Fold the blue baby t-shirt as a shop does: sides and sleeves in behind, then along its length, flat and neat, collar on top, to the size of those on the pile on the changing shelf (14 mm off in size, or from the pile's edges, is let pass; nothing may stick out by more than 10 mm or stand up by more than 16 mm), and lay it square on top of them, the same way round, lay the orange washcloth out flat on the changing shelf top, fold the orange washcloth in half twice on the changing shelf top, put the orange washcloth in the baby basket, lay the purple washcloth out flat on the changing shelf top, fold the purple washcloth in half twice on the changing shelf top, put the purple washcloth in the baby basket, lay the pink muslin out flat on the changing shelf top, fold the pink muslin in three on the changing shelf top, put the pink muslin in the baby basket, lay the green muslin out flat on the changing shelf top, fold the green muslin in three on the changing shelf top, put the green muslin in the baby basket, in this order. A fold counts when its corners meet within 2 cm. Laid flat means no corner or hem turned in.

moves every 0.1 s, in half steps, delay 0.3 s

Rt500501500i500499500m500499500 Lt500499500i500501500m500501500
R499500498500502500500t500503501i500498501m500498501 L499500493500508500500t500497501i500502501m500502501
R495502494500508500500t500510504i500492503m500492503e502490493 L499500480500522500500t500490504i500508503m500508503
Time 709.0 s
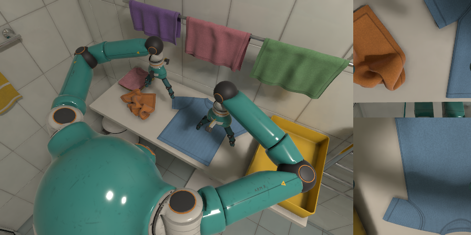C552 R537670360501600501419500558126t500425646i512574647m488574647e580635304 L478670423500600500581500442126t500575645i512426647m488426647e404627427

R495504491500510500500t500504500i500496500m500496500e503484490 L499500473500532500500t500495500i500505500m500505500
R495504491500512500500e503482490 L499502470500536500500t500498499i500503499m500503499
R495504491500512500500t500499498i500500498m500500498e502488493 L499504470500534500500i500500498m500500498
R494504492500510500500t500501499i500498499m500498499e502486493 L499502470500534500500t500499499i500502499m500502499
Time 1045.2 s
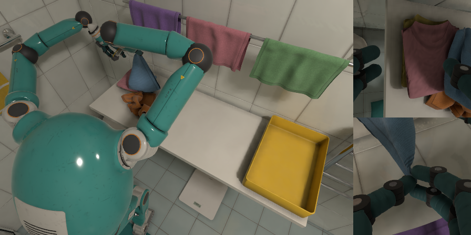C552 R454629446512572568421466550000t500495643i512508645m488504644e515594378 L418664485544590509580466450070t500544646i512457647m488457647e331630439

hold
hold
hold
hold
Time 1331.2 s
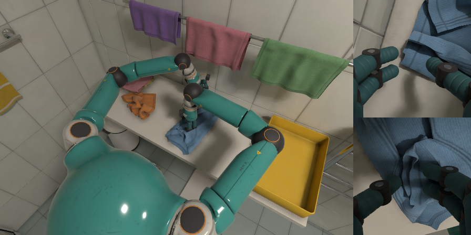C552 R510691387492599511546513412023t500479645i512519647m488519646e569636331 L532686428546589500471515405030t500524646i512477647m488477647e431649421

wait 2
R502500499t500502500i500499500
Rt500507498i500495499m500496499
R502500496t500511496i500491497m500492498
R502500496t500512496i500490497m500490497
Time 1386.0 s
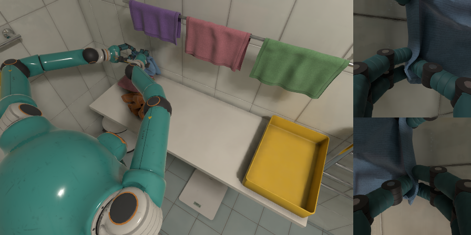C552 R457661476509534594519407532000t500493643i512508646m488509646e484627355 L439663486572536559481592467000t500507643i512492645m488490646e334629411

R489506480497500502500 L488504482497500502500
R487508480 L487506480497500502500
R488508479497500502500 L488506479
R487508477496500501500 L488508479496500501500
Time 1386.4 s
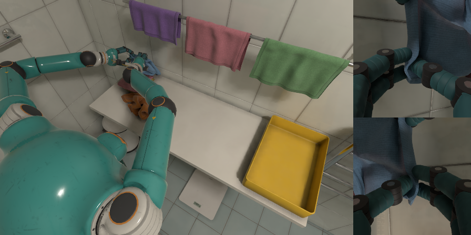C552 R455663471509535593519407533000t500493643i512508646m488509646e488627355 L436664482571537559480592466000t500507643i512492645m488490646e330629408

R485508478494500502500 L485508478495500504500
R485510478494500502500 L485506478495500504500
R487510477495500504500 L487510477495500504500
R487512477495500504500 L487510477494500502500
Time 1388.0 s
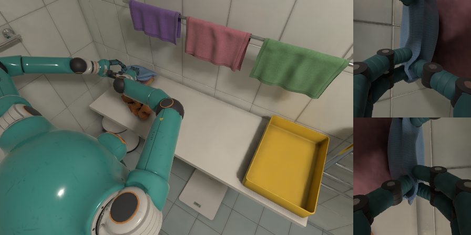C552 R444675455504552585529418549000t500493643i512508646m488509646e494628354 L425675465566555551471582450000t500507643i512492645m488490646e323619402

R494522489494500505500 L493520491492500503500
R495520491492500503500 L494520492492500503500
R494522492492500503500 L495522491494500505500
R495524494491500505500e502518499 L495524491492500506500
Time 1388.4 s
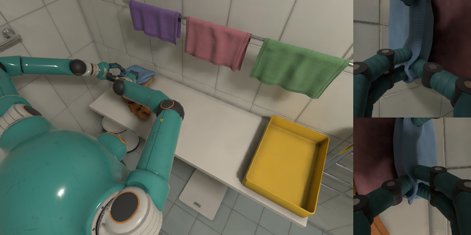C552 R443679452502556583531421552000t500493644i512508646m488509646e494630354 L424679463565559549469579447000t500507643i512492645m488490646e323618402

R497522492492500503500e502518499 L495524494491500505500
R498514494495500504500e502508499 L498514497i500509496
hold
hold
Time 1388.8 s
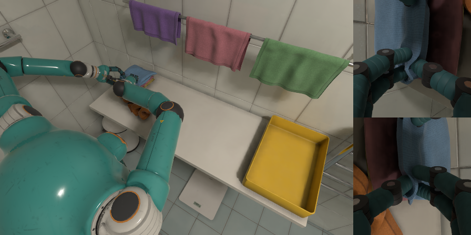C552 R441684450500560580534425557000t500493644i512508646m488509646e493632353 L422684461562564545466574443000t500507643i512492645m488490646e324619402

hold
hold
R498502497 L496502498501502502500
R496504495 L495504497
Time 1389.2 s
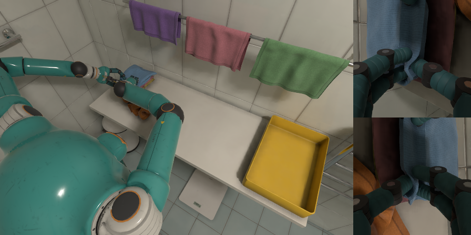C552 R441686450499562579535427558000t500493644i512508646m488509646e493633353 L422685460562565544466573441000t500507643i512492645m488490646e324619402

R495506494 L495506494
R495504494500502503500 L495504494
R494504492 L495504497501502502500
R494504492500502503500 L495506497502502503500
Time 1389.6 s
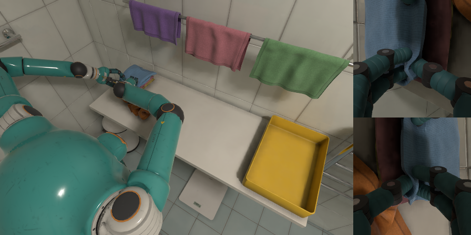C552 R440686449499562579535427558000t500492644i512508646m488509646e493633353 L421686459562565544465573442000t500507643i512492645m488490646e324619402

R495506494500502503500 L495506497502502503500
R495504494500502503500 L496504498503502500500
R496504495500502503500 L497504500
L499502498
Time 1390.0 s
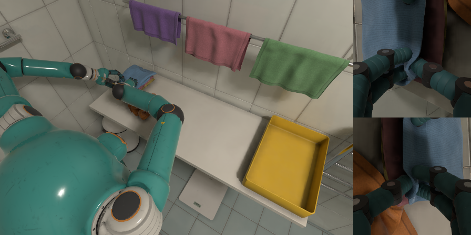C552 R439687448499562579538427557000t500492644i512508645m488509646e493634353 L420687458562565544463573443000t500507643i512492645m488490646e323618402

hold
hold
hold
R500500500t500511495i500491496m500489495 L500500500498502501500
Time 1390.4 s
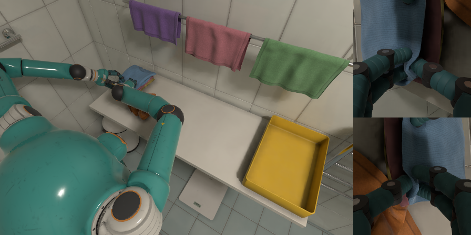C552 R439688447499562579539428557000t500492644i512507645m488510646e493635353 L420687458562565544463574444000t500507643i512492645m488490646e323618401

Rt500505498i500496498m500494497 Lt500496498i500503498m500506497
R500500500498500501500t500496500i500504500m500501499 L498498501498500501500t500505501i500497500m500499499
R500498500t500492502i500507501m500504500 Lt500509502i500493501m500495500
R500496500498500501500t500487502i500510501m500508500 L500496500t500512502i500490502m500492501
Ri500507501 L499496498498500501500t500511502
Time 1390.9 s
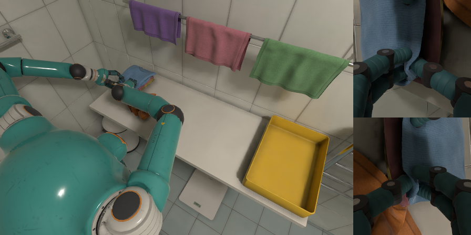C552 R439688447499562579539428557000t500492644i512508646m488510646e493635353 L420687458562566543462573444000t500508643i512491645m488490646e323618401

R499498498498500501500t500485501i500508500m500508500 L499496498t500514502i500492501m500493501
R500496500496500501500t500488501i500504500m500504500 L500498500497500502500t500512501i500496500m500496500
R500492500i500506500m500506500 L499498498t500515501i500494500m500494500
R500490500498500501500i500506500m500505500 L499496498497500502500i500497500m500496500
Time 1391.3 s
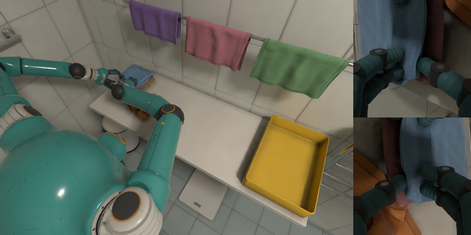C552 R439687447499563578540429558019t500482645i512517647m488518646e494634353 L420686458561566543461573443018t500517645i512482647m488483647e323617401

R499490498497500502500t500498500i500507500m500507500 L498494497497500502500t500516501i500494500m500493500
R499488498497500502500t500497500 L499490498496500501500t500513501
R498482497495500504500t500497500i500505500m500505500 L498484497494500502500t500513500i500494500m500494500
R496474495492500503500t500496500i500504500m500504500 L498474497492500503500t500504500i500494500m500494500
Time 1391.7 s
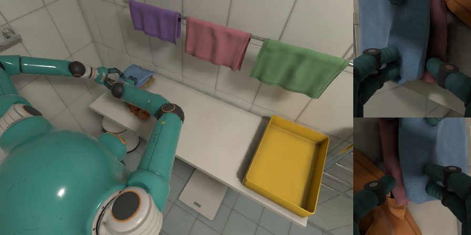C552 R439685446498564577540430559035t500473646i512524647m488524646e494633353 L420685458561568541460571442034t500528645i512477647m488477647e323615401

R495466494492500503500i500504500m500504500 L497466492492500506500t500496500
R494462489492500506500 L496462488492500506500t500493500
R492464486492500506500t500499500 L492462486492500503500
R489464483491500505500 L489462483492500503500
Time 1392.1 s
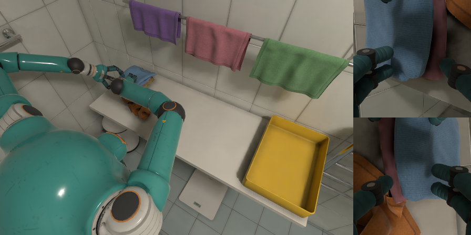C552 R438682446497567574542433562043t500469646i512530647m488530646e494630354 L419682457559571539459568439053t500540645i512471647m488470647e323612401

R487466477491500505500 L487466480492500506500
R487466477492498503500 L487468477492500506500
R492480486 L492480483
R496494495498500501500
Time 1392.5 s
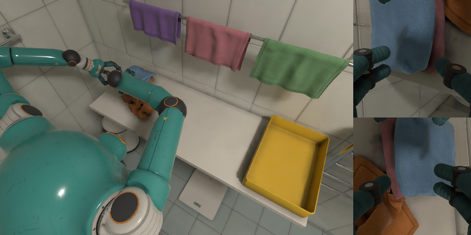C552 R436673442494572569545440566047t500467646i512532647m488532646e496624354 L417673453556575534456562435049t500534645i512468647m488468647e322604397

hold
hold
hold
hold
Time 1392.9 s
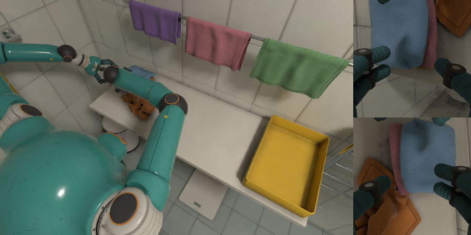C552 R434670439492573568545442568048t500467646i512532647m488532646e496622354 L415669450554577532455559433049t500534645i512468647m488468647e322602396

R518498478494508505500t500503500i500498500m500498500 L513500507495496507500t500507500i500492500m500492500
R536498456487516510500t500506499i500495499m500496500 L528502516493492513500t500504500i500496500m500496500
R547498450484520512500t500502500i500498500m500498500 L538502518492490516500t500511500i500489500m500489500
R545500451483520514500t500507498i500494499m500494499 L537502517494490518500t500503500i500496500m500497500
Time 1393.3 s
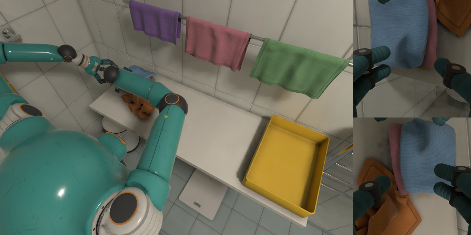C552 R434670439493574567546443568047t500467646i512532647m488532646e496622354 L416669451554578532455559433049t500534645i512468647m488468647e322602396

R542498456483520514500t500501500i500499500m500499500 L532502515494490518500t500510500i500490500m500490500e547540547
R542498459483518511500t500505499i500496499m500496499 L531506513494492518500t500504500i500496500m500496500
R543500464482512509500t500498501i500500501m500500501 L532508515492498519500t500511500i500489500m500489500
R543500468482504507500i500501501m500501501 L531512513491504520500t500504500i500496500m500496500
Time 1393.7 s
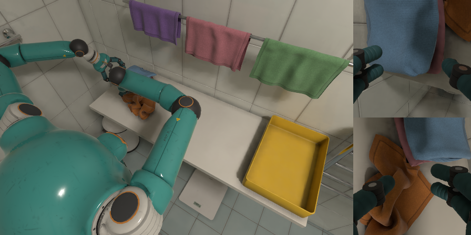C552 R444669428494580560561455566037t500473644i512527646m488528646e506622350 L423670454542586531453549427066t500542646i512459647m488459647e328613405

R543502471484500505500t500502500i500498500m500499500 L531518513492508522500t500510500i500489500m500489500
R540502470484500505500t500499500i500499500m500499500 L530522512492510522500t500504499i500496499m500496499
R539506472484500505500t500503499i500497499m500497499 L532526511492510522500t500511500i500489499m500489499
R535506477484500505500t500500501i500499500m500498500 L527526509492510519500t500513500i500485499m500485499
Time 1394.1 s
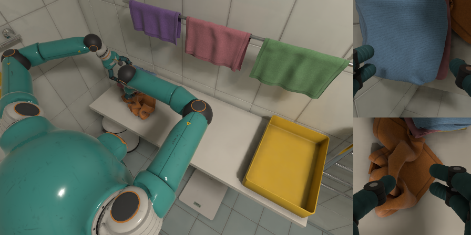C552 R453669420493586550568467566037t500473645i512527647m488527647e515622346 L429672457529592525446537424084t500551646i512450647m488450647e340620414

R523502487t500503500i500498500m500498500 L517518505496506511500m500486500
R509500495496500501500t500507498i500495499m500495499 Lt500507500
Rt500499500i500501500m500500501 Lt500505500
Rm500501501 L499500498500500500500t500503500
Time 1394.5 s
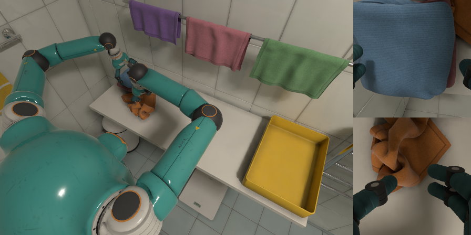C552 R461670414489591540569478569033t500475645i512525646m488525646e523622342 L436678459516597518436524427116t500567646i512434647m488433647e356626421

Ri500503501 Lt500501500
Rm500501500 L501504502
L501514502t500499500
L500524500
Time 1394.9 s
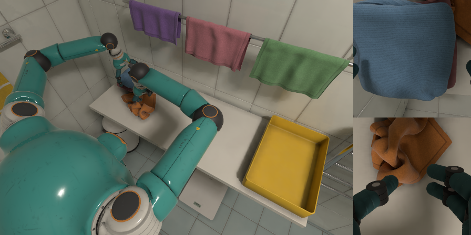C552 R461671414489591539569479569033t500475645i512525646m488524647e523622342 L435678459516597518436524427123t500571646i512432646m488431647e356626421

L500528500502500499500
L500526500
L502526499
L503526500
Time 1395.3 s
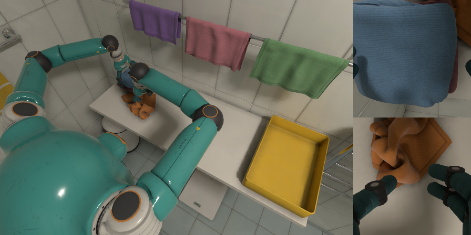C552 R461671414489591539569479569034t500474645i512526647m488525647e523622342 L435682459516597518436524427122t500570646i512431646m488431647e356628421

L501526502502500499500
L501522502
L500512500
hold
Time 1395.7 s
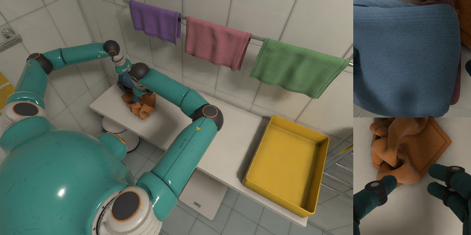C552 R461671414489591539569479569034t500474645i512526647m488525647e523622342 L436687459517597518436525427122t500570646i512431646m488431647e356629421

hold
Lt500499500m500501500
L498500501i500501500
L498500501502498499500t500496501i500504501m500503501
Lt500498500i500502500m500503500
Lt500495501i500504501m500504501
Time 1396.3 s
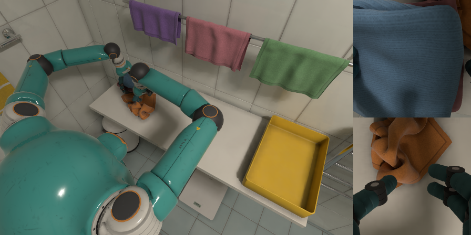C552 R461671414489591539569479569034t500474645i512526647m488525647e523622342 L436689459517597519436525427121t500569646i512432646m488431647e356631420

Lt500490502i500508502m500508502
L500500503502500499500t500484502i500512502m500512502
Lt500488502m500509502
L500500500502498499500t500489501i500508501m500509501
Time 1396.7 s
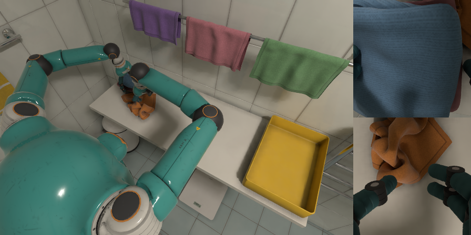C552 R461671414489591539569479569034t500474645i512526647m488525647e523622342 L436689459517596520437526427112t500564647i512436647m488435648e355631420

Lt500495500i500504500m500505500
L498500501t500510497i500492498m500494497
Lt500512496i500491497
L498502501500498500500t500510497m500492497
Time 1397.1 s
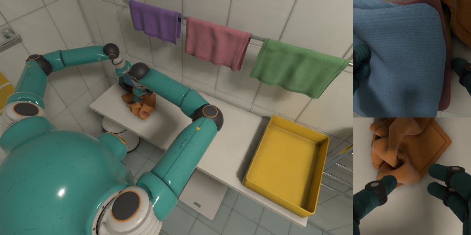C552 R461671414489591539569479569034t500474645i512526647m488525647e523622342 L436689459518596521438528427091t500553648i512446649m488444649e355631420

Lt500502499i500498499m500497499
Lm500501500
hold
hold
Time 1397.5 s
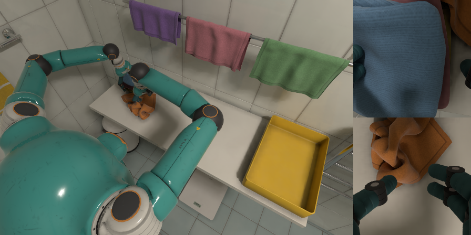C552 R461671414489591539569479569034t500474645i512526647m488525647e523622342 L435689460518596521439528426109t500563645i512438646m488437646e355631420

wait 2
L500502500498500501500
L500502500497500502500
L501502502495500504500
L501502502
L500502500497500502500m500501501
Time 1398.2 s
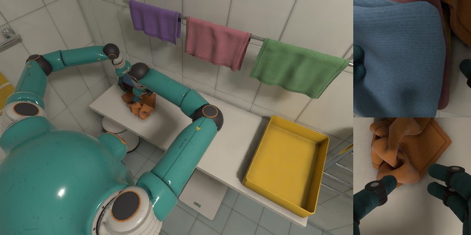C552 R461671414489591539569479569034t500474645i512526647m488525647e523622342 L435689460517596520438527426108t500563645i512439646m488438646e355631420

hold
L499502498
L498502497500498500500
L496502498
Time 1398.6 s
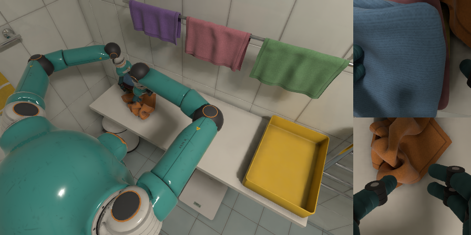C552 R461671414489591539569479569034t500474645i512526647m488525647e523622342 L435690460516597518438524425108t500563645i512439646m488438647e357631421

L496502498
L498502497m500503500
L498500497
L498500497498498501500
